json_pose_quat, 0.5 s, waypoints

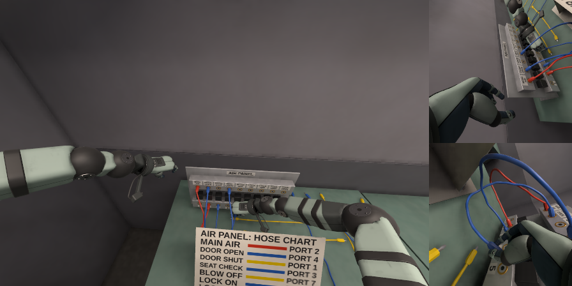R 533 -53 894, 28 15 -95, -1 99 15, 3, tips 14 27 105, 14 49 105, 6 38 52, -8 36 47. L 500 226 1188, 40 18 -90, -58 81 -10, 17, tips 13 -19 105, 13 -60 105, 5 -37 62, -8 -34 55. Base. Camera 143 10 1598, 81 9 -58, 11 -99 0
{"right": {"position": [0.533, -0.053, 0.894], "rotation": [0.140, 0.007, 0.987, 0.077], "gripper": 0.003, "thumb": [0.014, 0.027, 0.105], "index": [0.014, 0.049, 0.105], "middle": [0.006, 0.038, 0.052], "ring": [-0.008, 0.036, 0.047]}, "left": {"position": [0.500, 0.226, 1.188], "rotation": [0.222, -0.310, 0.924, 0.020], "gripper": 0.017, "thumb": [0.013, -0.019, 0.105], "index": [0.013, -0.060, 0.105], "middle": [0.005, -0.037, 0.062], "ring": [-0.008, -0.034, 0.055]}, "base": [0.000, 0.000, 0.000]}

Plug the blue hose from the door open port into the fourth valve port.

{"right": {"position": [0.539, -0.015, 0.880], "rotation": [0.137, -0.017, 0.987, 0.079], "gripper": 0.000, "thumb": [0.015, 0.039, 0.101], "index": [0.015, 0.039, 0.101]}, "left": {"position": [0.495, 0.249, 1.189], "rotation": [0.216, -0.345, 0.913, 0.034], "thumb": [0.014, -0.018, 0.105]}}
